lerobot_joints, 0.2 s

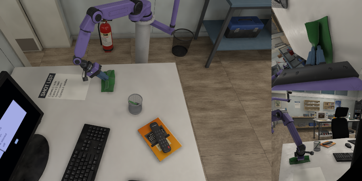R joints -15 20 75 72 29 70 113, 484 103 38, -46 50 -73, 49 -54 -68, 7. Camera 940 774 924, -46 -41 -79, -67 74 1
{"j1.pos": -15.1, "j2.pos": 20.1, "j3.pos": 75.3, "j4.pos": 72.1, "j5.pos": 29.5, "j6.pos": 69.8, "j7.pos": 112.9, "grip.pos": 7}

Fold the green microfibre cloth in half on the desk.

{"j1.pos": -15.0, "j2.pos": 20.1, "j3.pos": 75.5, "j4.pos": 72.0, "j5.pos": 29.5, "j6.pos": 69.6, "j7.pos": 112.8, "grip.pos": 8}
